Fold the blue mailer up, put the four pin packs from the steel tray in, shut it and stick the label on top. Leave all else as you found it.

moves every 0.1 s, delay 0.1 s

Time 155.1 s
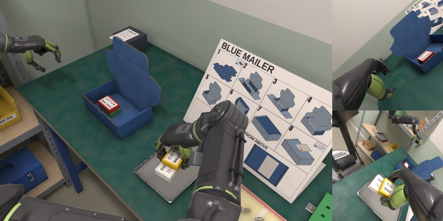C544 R507647359497600501413497550042t515520624i524577625m507576626r490543556l478542551e509596279 L401638455531593520421537452046t515484624i524423625m506423625r490460566l479461559e305633403

R484490513500515500500
R480494517500518500500
R479495518500519500500
R480495518500519500500
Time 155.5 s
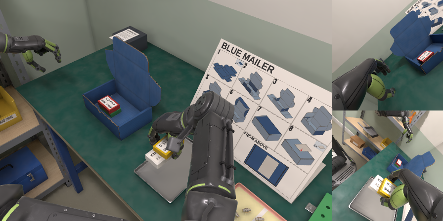C544 R500643365498600501426497567042t515520624i524577625m507576626r490543556l478542551e509594277 L401638455531593520421537452046t515484624i524423625m506423625r490460566l479461559e305634403

R480496517501519500500
R480496517501519501500
R480496518500518501500
R480496518500518500500
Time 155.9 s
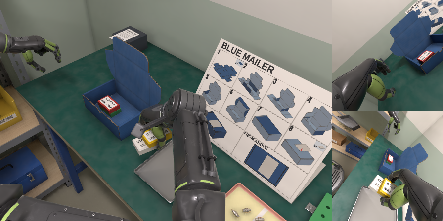C544 R492642373497600502448497585042t515520624i524577625m507576626r490543556l478542551e509593277 L401638455531593520421537452046t515484624i524423625m506423625r490460566l479461559e305634403

R480497518501519500500e502494510
R480498518501519500500e502495513
R480498518500519500500
R481498519500519500500
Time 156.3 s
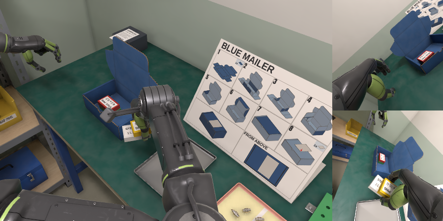C544 R484641381499600503473497596042t515520624i524577625m507576626r490543556l478542551e510592282 L400638455531593520421537452046t515484624i524423625m506423625r490460566l479461559e305633403

R482498519500519500500
R482499519500519500500
R481500519500519500500
R482500519501519500500
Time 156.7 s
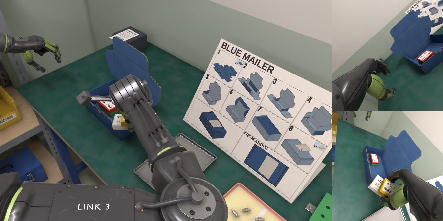C544 R476642390499600503500497600042t515520624i524577625m507576626r490543556l478542551e510594293 L400638455531593520421537452046t515484624i524423625m506423625r490460566l479461559e305633403

R482499519501519500500
R483500519500519500500
R483501520500519500500
R483502520500518500500e486505540
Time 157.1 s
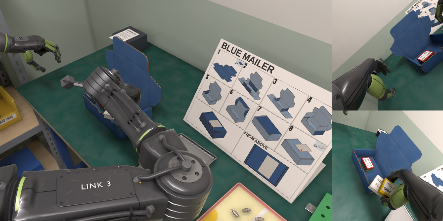C544 R469642399500600503528497596041t515520624i524577625m507576626r490543556l478542551e507597308 L400638455531593520421537452046t515484624i524423625m506423625r490460566l479461559e305633403

R484502520500518500500e484505539
R486503520500519500500e481505539
R486505520500519500500
R488507520501518499500
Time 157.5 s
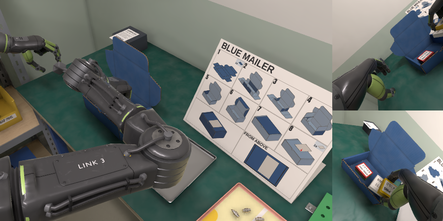C544 R462645409501600502557498582042t515520624i524577625m507576626r490543556l478542551e497601328 L400638455531593520421537452046t515484624i524423625m506423625r490460566l479461559e305634403

R491510518501518499500
R496510513500514500500
R500508507500510500500
R501504502
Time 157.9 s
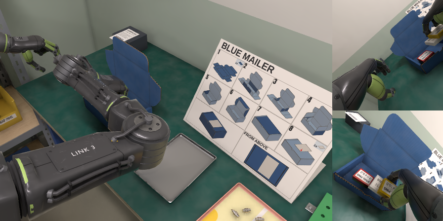C544 R459649415502600502572497570041t515520624i524577625m507576626r490543556l478542551e491604337 L400638455531593520421537452046t515484624i524423625m506423625r490460566l479461559e305634403

hold
hold
hold
R504498489
R508497477m499492497
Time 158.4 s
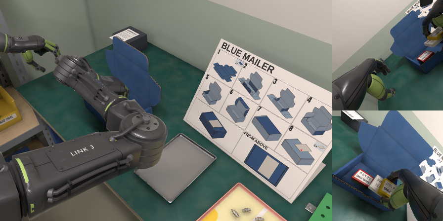C544 R459650416502600502574497568041t515520624i524577625m507576626r490543556l478542551e489605338 L400638455531593520421537452046t515484624i524423625m506423625r490460566l479461559e305634403

R512497465e519499474
R514498457e521498468
R514501454500501500500e521500464
R513504455e518502463
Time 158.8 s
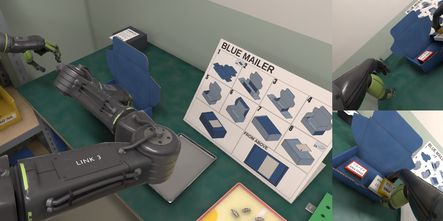C544 R464650403502600503573496568041t515520624i523577625m506575625r490543556l478542551e497605327 L400638455531593520421537452046t515484624i524423625m506423625r490460566l479461559e305633403

R511512459e514505464
R509522465e509508467
R506534476e503514476
R503539488e498517486
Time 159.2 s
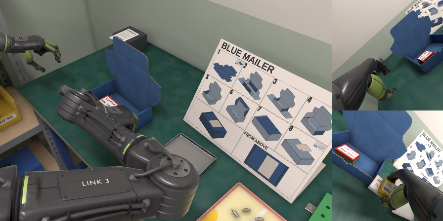C544 R469655385502600503574496567041t515520624i523577625m506575625r490543556l478542551e503607312 L400638455531593520421537452046t515484624i524423625m506423625r490460566l479461559e305633403

R501532495e496514494
R500518498
R499509499
R499505499t500511498i500496500m500495499
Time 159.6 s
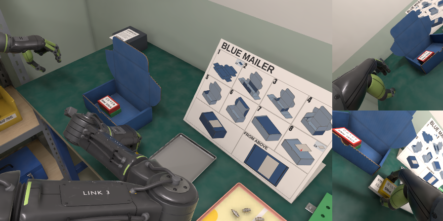C544 R470669382502600503574497567041t515520624i523577625m506575625r490543556l478542551e502613308 L400638455531593520421537452046t515484624i524423625m506423625r490460566l479461559e305633403

R500502499t500504500i500499500m500498500
Rt500499500i500501500m500501500
R501499499t500497500i500503500m500503500
Rt500495500i500505500m500505500
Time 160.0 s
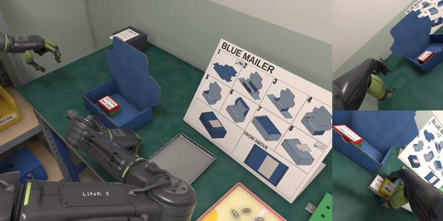C544 R470671382502600503574497567044t515519624i523578625m506576625r490543556l478542551e502614308 L400638455531593520421537452046t515484624i524423625m506423625r490460566l479461559e305633403

Rt500491500i500506500m500507500r500498504l500499501
R500499499t500493500i500503500m500504500r500499504l501498505
Rt500496500m500502500r500498507l500499504
Rm500501500r500500504l500499502
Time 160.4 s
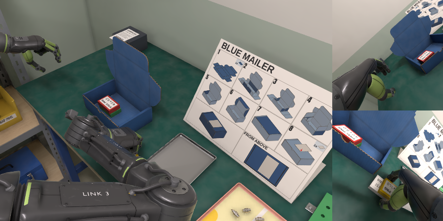C544 R470671382502600503574497567058t515510624i524584625m506583625r490542559l479540554e502614308 L400638455531593520421537452046t515484624i524423625m506423625r490460566l479461559e305633403

R500498499r500500503l500500502
R500496499m500501500r500500502
R500489499r500500502
R499484499r500500502l500500502
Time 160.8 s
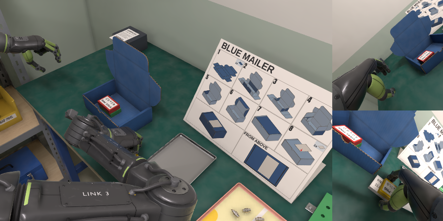C544 R470670382502600503574497567059t515510624i524584625m506584625r490541564l478540557e502613308 L400638455531593520421537452046t515484624i524423625m506423625r490460566l479461559e305633403

R499488499i500501500
Rr500499501
Rr500499501l501500501
hold
Rt500505500i500495500m500495500l501499501
hold
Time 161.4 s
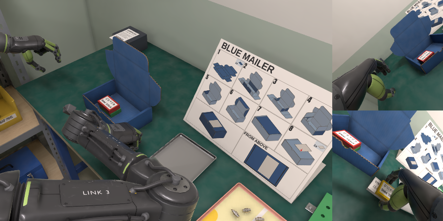C544 R470666382502600503574497567060t515510624i524585625m506584625r490540566l479540559e502612308 L400638455531593520421537452046t515484624i524423625m506423625r490460566l479461559e305633403

Rt500505500i500495500m500495500
Rt500504500i500495500m500495500
Rt500504500i500495500m500495500
Rt500504500i500495500m500495500
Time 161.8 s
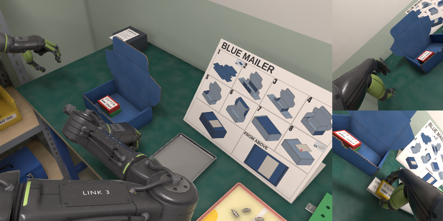C544 R470666382502600503574497567046t515516624i524577625m506577625r490540566l479539560e502612308 L400638455531593520421537452046t515484624i524423625m506423625r490460566l479461559e305633403

Rt500504500i500499500m500495500
Ri500499500m500499500
Rt500509499i500496499m500497499r500500497l500501498
Rt501514498i499493499m500495498l500500497
Rm500494498r500500497l501500497
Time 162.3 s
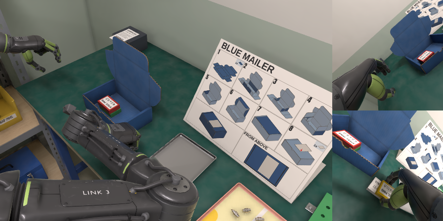C544 R470666382502600503574497567042t515518625i524576625m506575625r490540565l479539558e502612308 L400638455531593520421537452046t515484624i524423625m506423625r490460566l479461559e305633403

Rt501515497i499492499m500492498r500500497l501500497
Rr500500497
Rr500500497l500500498
Rr500500497l500500498
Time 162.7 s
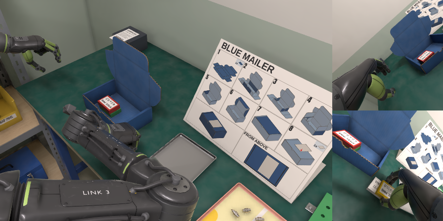C544 R470666382502600503574497567041t515518624i523575625m506574625r490540561l479539555e502612308 L400638455531593520421537452046t515484624i524423625m506423625r490460566l479461559e305633403

hold
Rr500501497l500501498
hold
R500497499
R499496501r499501499l500501499
R495497505
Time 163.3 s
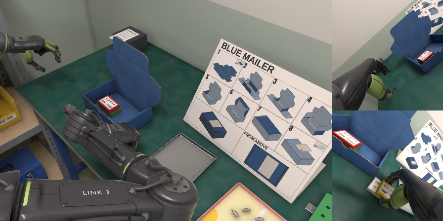C544 R470666382502600503574497567041t515518624i523575625m506574625r491541557l479540552e502612308 L400638455531593520421537452046t515484624i524423625m506423625r490460566l479461559e305633403

R492498508
R491499509r500502499l500501499
R491499509e496500514
R494500505
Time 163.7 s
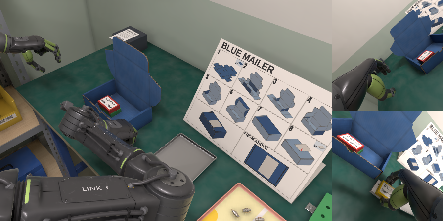C544 R467665386502600503574497567041t515518624i523575625m506574625r490542556l478541551e501613312 L400638455531593520421537452046t515484624i524423625m506423625r490460566l479461559e305633403

R499501501t501511498i500494499m500494498
Rt500504500i500498500m500498500
R500500498t500499500i500501500m500501500r500499500
Rt500497500i500503500m500503500
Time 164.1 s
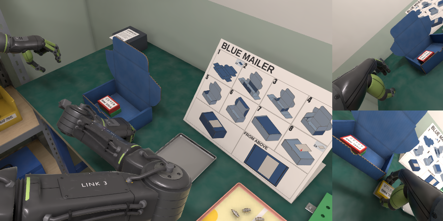C544 R465666387502600503574497567043t516517624i524575625m506574625r490543556l478542551e500613315 L400638455531593520421537452046t515484624i524423625m506423625r490460566l479461559e305634403

Rt500495500i500505500m500505500
Rt500494500i500506500m500507500r500499502l500499501
Rt500496500i500504500m500505500r500499506l501498505
Rr500499505l500498504
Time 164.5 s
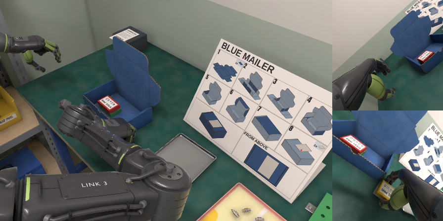C544 R465666387502600503574497567054t515512624i524581625m506581625r490541557l478541551e500613315 L400638455531593520421537452046t515484624i524423625m506423625r490460566l479461559e305634403

R501500499l501499506
R501505498r500500502
R502510496r500500502l501499504
R502510496r500500502l500500502
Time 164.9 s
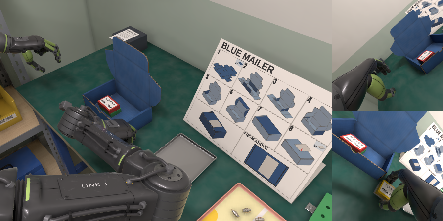C544 R466669387502600503574497567056t515511624i524582625m507582625r490541563l479539558e500614314 L400638455531593520421537452046t515484624i524423625m506423625r490460566l479461559e305634403

R502507497r500500502l500500501
R502503498r500500502
Rr500500502
R500499499
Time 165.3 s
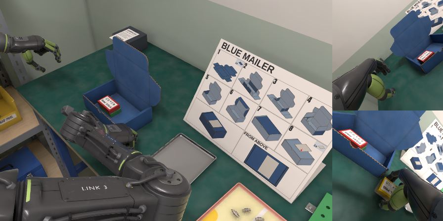C544 R466671386502600503574497567056t516511624i524582625m507582625r490541565l479539559e500615313 L400638455531593520421537452046t515484624i524423625m506423625r490460566l479461559e305634403

Rt499505500i500495500m500495500
R500500499
Rt500505500i500495500m500495500
Rt500505500i500501500m500495500
Ri500501500m500495500
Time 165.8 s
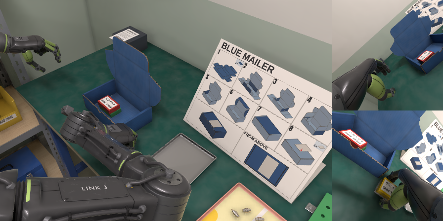C544 R466671386502600503574497567050t515513624i524579626m506578625r490541566l479539559e500615313 L400638455531593520421537452046t515484624i524423625m506423625r490460566l479461559e305634403

Rt500505500m499500500
Rt500505500m500501500
Rt500505500
Rt500505500
Rt500506500
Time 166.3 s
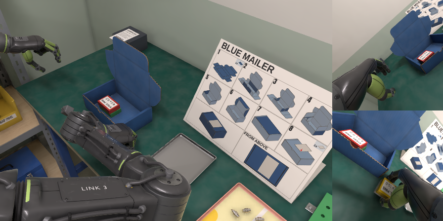C544 R466671386502600502574497567046t515517625i524579626m506577626r490541566l479539559e500615313 L400638455531593520421537452046t515484624i524423625m506423625r490460566l479461559e305634403

Rt500505499i500498500m500497499
Rt501510498i499495499m500495498r500500498l500500498
Rt501515497i499493499m500492498r500500497
Rt501515497l501500497
Rt501515497i500494499r500500497
Rr500500497l501501498
Rr500500497l500500498
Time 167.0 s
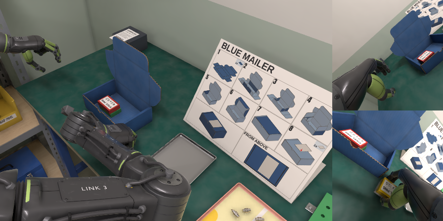C544 R466671386502600502574497567042t515519624i524577625m507575625r490541561l479540556e500615313 L400638455531593520421537452046t515484624i524423625m506423625r490460566l479461559e305634403

Rr500500497l500500498
hold
Rr500501497l500501498
hold
R501498499
R501493498r499501499l500501499
